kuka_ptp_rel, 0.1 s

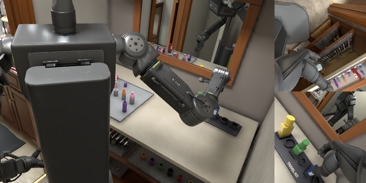R joints -45 36 65 92 57 -57 -7, 185 -701 973, -1 -6 -100, 77 -64 3, 39, tips 12 13 104, 20 65 105, 5 65 105, -8 34 50, -18 33 46. L joints -54 7 2 96 107 -50 55, 145 114 815, 64 -73 22, -5 25 97, 81, tips 13 10 103, 18 -89 104, 3 -90 105, -11 -90 102, -24 -88 86. Torso joints 848. Base. Camera -620 -2 1621, 78 -28 -56, -28 -96 8

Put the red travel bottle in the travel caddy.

R: PTP_REL {A1 -0.40, A2 -1.09, A3 -1.33, A4 3.71, A5 0.10, A6 -0.33, A7 -0.31}
R: GRIP(46.4)
